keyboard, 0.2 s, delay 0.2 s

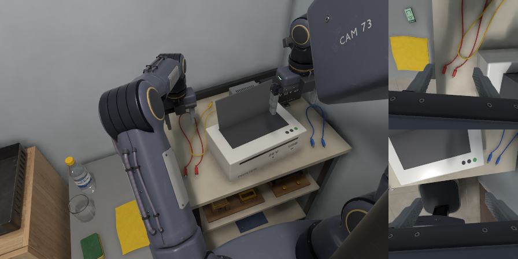R 228 537 566, 0 100 0, 96 0 27, 110. L -102 654 635, 0 100 0, 96 0 28, 70. Base. Camera 825, -6 74 67, 100 9 0

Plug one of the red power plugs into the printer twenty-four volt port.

L> f26 w24 q1 x32
